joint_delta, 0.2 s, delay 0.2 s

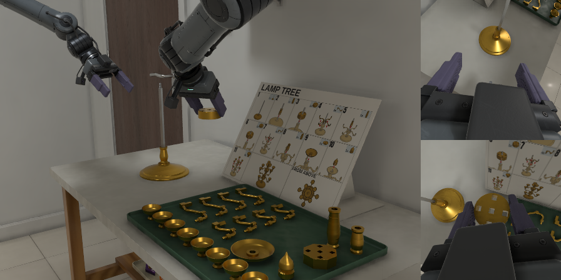R joints 16 63 -73 131 14 -54 56, 369 -179 224, 64 20 -74, 30 -96 0, 58. L joints 24 77 -60 113 -31 16 35, 362 238 238, 16 -75 -64, -98 -21 0, 94. Torso joints 621. Base. Camera -458 -1063 450, 66 71 -25, 73 -69 -2

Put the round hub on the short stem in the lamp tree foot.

R555441553537281442604490 B500500500
